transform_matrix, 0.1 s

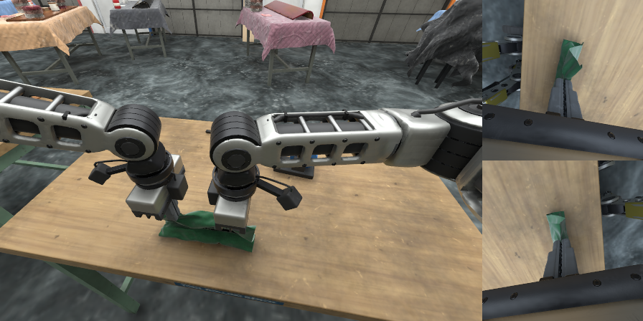R 335 20 962, 4 0 -100, -99 12 -4, 2. L 354 157 958, 4 -1 -100, 99 -12 4, 2. Base. Camera 123 4 1328, 73 3 -68, 5 -100 0
right matrix: -0.125 -0.992 0.036 0.335 -0.992 0.124 -0.005 0.020 0.000 -0.036 -0.999 0.962; gripper: 0.002
left matrix: 0.116 0.993 0.035 0.354 0.993 -0.116 -0.010 0.157 -0.006 0.036 -0.999 0.958; gripper: 0.002
base: 0.000 0.000 0.000

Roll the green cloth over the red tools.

right matrix: -0.126 -0.991 0.056 0.320 -0.992 0.125 -0.008 0.022 0.001 -0.056 -0.998 0.960; gripper: 0.000
left matrix: 0.118 0.992 0.052 0.340 0.993 -0.118 -0.009 0.159 -0.003 0.053 -0.999 0.956; gripper: 0.000
